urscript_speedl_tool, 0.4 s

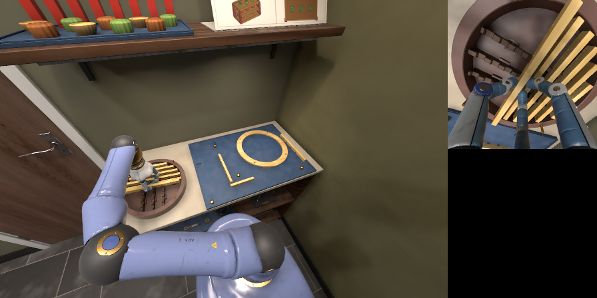R -338 613 354, -1 100 0, -26 0 97, 16, tips 0 -18 147, 13 7 146, -13 8 146. Base. Camera 1531, 0 73 69, 100 0 0

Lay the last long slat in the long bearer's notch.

speedl(in_tool([-0.002, 0.000, 0.046, 0.00, 0.00, 0.00]), a=5)
rq_move(227)
set_thumb([0.000, -0.003, 0.002])
set_index([0.000, 0.000, 0.000])
set_middle([-0.003, 0.003, 0.000])
set_base([0.000, 0.000, 0.000])
